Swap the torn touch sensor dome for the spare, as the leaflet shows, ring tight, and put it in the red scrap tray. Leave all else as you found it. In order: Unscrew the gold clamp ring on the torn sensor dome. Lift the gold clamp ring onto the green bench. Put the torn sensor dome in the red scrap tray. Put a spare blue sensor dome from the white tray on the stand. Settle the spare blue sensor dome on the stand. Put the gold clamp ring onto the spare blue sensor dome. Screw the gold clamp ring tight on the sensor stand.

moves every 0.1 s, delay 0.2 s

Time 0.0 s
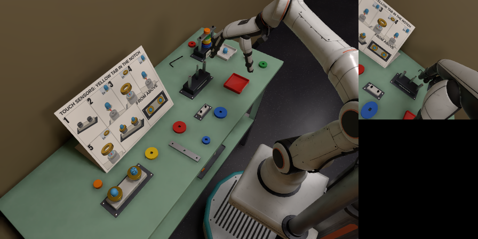C555 R543669441500600499417500556136t521485675i530648677m506649678r482650673l460647646e595611325

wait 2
Ri501500500m501500500r500485502l500497502
Ri503500500m502500500r501441491l502469509
Rm503500500r502418458l509424494
Ri502501500r503434425l510416453
Rr502473443l505453435
Rr501495475l502490452
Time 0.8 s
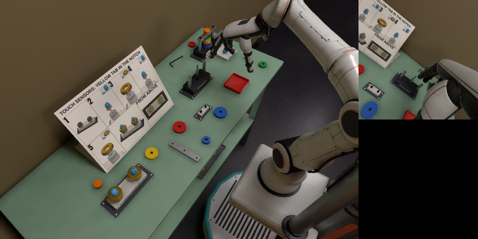C555 R543669441500600499417500556136t521484675i533649677m509649678r484561625l468565634e595611325

Rl500501485
Ri500499500r501501493l501500494
R498500497t500506502i500494501m500494500
R495500493t500511501i501490500m500488500
R494500492t500511501i501494499m500488500
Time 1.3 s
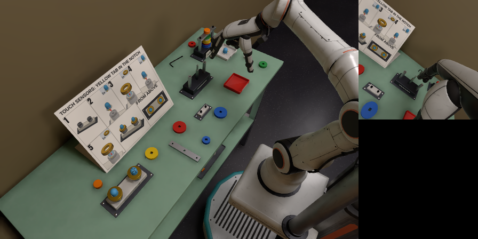C555 R543669441500600499417500556136t521484675i533644678m509649678r486557596l470555586e595611325

R496500496t500511500i501496498m500488500
Rt500511500i500493499m500488500
Rt500511500i500489500m500488500
Rt500511500i500489500m500488500
Rt500509500i500490500m500495500
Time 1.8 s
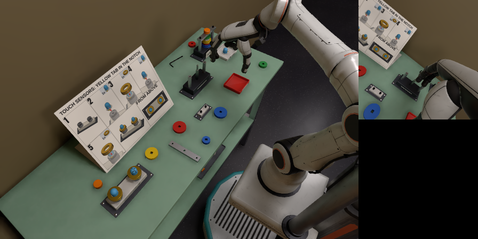C555 R541669438500600499417500556104t522504677i534630678m509628678r486557594l470555585e596611323

Rt500503500i500496500m500496500
Rt500503500i500497500
Rt500503500i500498500m500497500r499500499
R497501500t500501500i500499500m500499500r499500500
R492502501t500505500i500497500m500497500r500500499
R485504500t499500500i500501500m500501500r501500500
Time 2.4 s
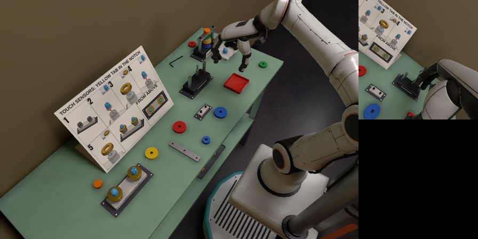C555 R541669438500600499417500556082t522515677i534618678m509618678r486557594l470555585e596611323

R478506498t500499500i500501500r500499500
R473506493r499500500
R468506486
R466506480
R467505477
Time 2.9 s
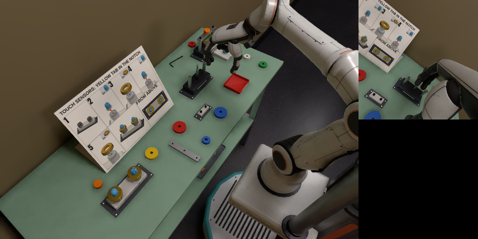C555 R530672437501600499417501556082t521515677i534618678m509618678r486557594l470555585e600611327

R470504476
R471503474
R472503472
R474503470
R475503469
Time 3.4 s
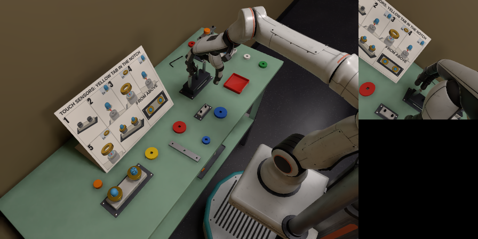C555 R514674425501600499417501556082t522515677i534618678m509618678r485557594l470555585e606611328

R475502469
R474502468
R475502468
R476502467
R477501468
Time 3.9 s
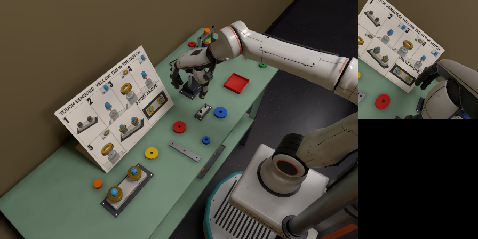C555 R500676409501600500417500556082t522515677i534618678m509618678r485557594l470555585e613612333

R477501468
R478501467
R480501470
R483500475
R488501481
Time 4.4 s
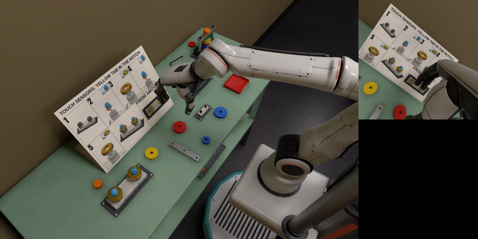C555 R487677391500600500418500557082t522515677i534618678m509618678r485557594l470555585e614611341

R492501486
R495500492
R498500497
hold
hold
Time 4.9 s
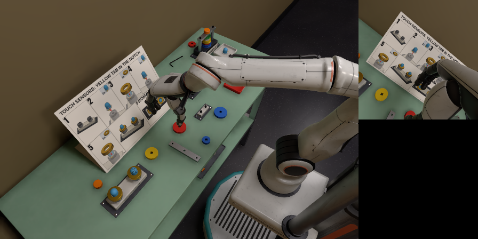C555 R481677381500600500417500556082t522515677i534618678m509618678r485557594l470555585e612610345

hold
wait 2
R501499501
hold
hold
R500499500
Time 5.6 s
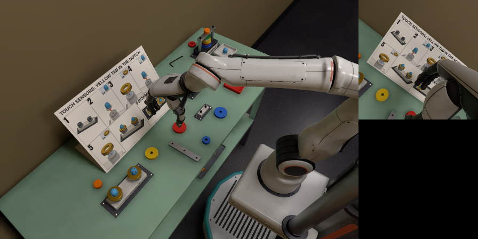C555 R481677381500600499417500556082t522515677i534618678m509618678r485557594l470555585e612610345

R498500496
R495501491
R491501485
R488501481
R486501475
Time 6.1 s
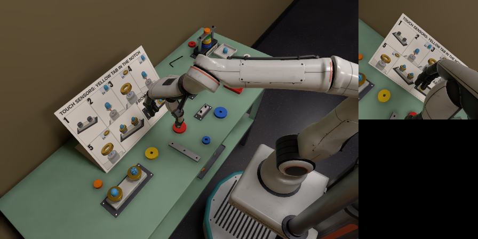C555 R479677378500600499417500556082t522515677i534618678m509618678r485557594l470555585e611610346

R484502471
R481502469
R481502469
R481502469
R482502470
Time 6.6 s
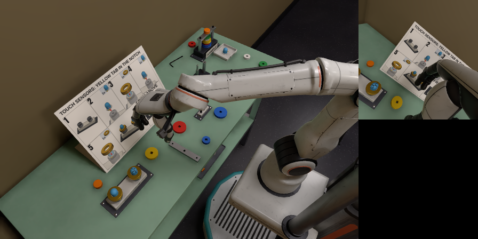C555 R469678362500600500417500556082t522515677i534618678m509618678r485557594l470555585e602608350

R485501474
R488501479
R491501485
R493500489
R497500494
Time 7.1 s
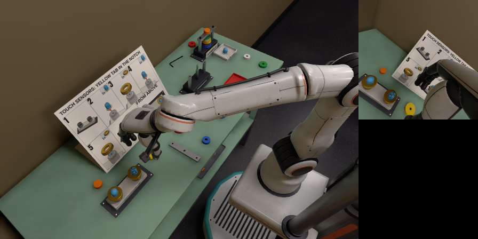C555 R461679349500600500417500556082t522515677i534618678m509618678r485557594l470555585e593607351

hold
hold
hold
hold
R500499500500502500500t500503500i500497500m500497500
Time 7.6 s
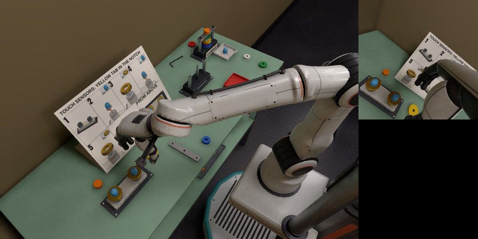C555 R460680347500600500417500556082t522515677i534618678m509618678r485557594l470555585e591607350

R499500499500505500500t500504500i500498500m500498500
R497501498500508500500t500513499i500494500m500494499r500501497l500501497
R496502498500511500500t500503500i500498500m500498500r501500500l500501500
R495503497500513500500t500497500i500501500m500501500r500500501l500500501
R495503496500515500500i500502500m500502500
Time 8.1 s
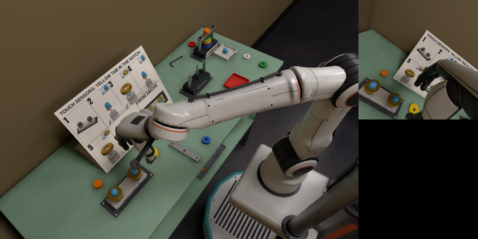C555 R459680346500600499423500564069t522524676i534614678m509614677r486557592l470556583e589607350

R495504497500516500500
R494505497500517500500
R495506497500517500500
R495506497500516499500
R496506497500516499500
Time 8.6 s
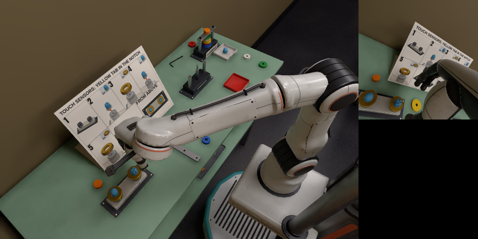C555 R455682344499600499445500584076t521518677i534615678m509615678r486557594l469555585e578608347

R496507498500516499500
R497508498501516500500
R498508498501516500500
R498508498500516499500
R498508499499517499500
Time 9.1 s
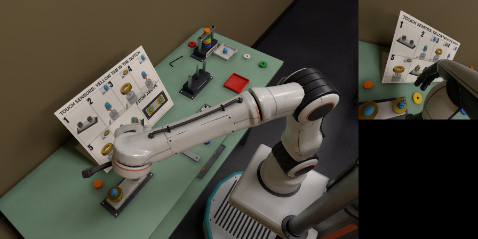C555 R453687342499600500477500597076t521518677i534615678m509615678r486557594l469555585e563611342

R499508499500517500500
R499508499500516500500
R499508499500516500500
R499509501500516499500
R500509500500516499500
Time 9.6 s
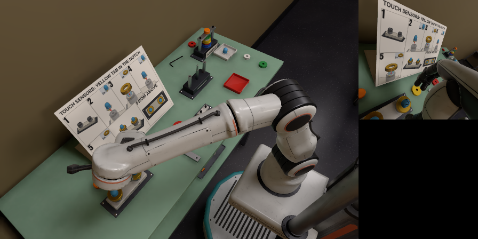C555 R452691341499600500505500600076t521518677i534615678m509615678r486557594l469555585e554615339

R501508500500516500500
R501507500500514500500
R501506501499512500500
R501505501499509500500
R501503500500506500500
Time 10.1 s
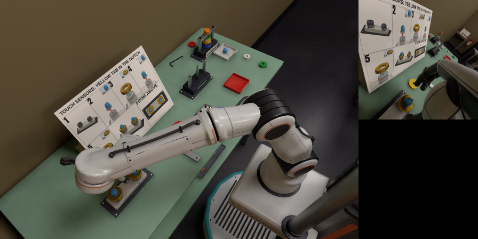C555 R451696341499600500534500594076t521518677i534615678m509615678r486557594l469555585e544621337

hold
hold
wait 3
R502499501
hold
hold
